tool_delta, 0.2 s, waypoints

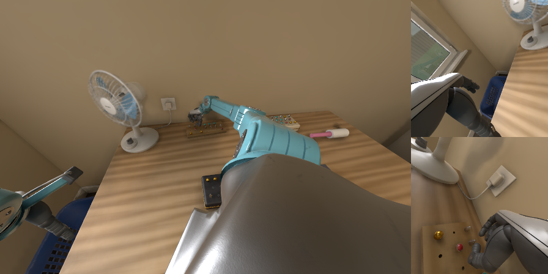R -67 530 717, -5 100 4, -75 -6 65, 10, tips 18 29 106, 18 65 107, 7 44 74. L -335 337 99, 0 100 0, 93 0 -38, 96, tips 15 12 123, 21 -106 124, 4 -106 125. Base. Head -68 42. Camera 562, 0 67 75, 100 0 0

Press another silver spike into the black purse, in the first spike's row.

R505500514t500500500i500500500m500500500 L500500500500500500500 B500500500 E501500
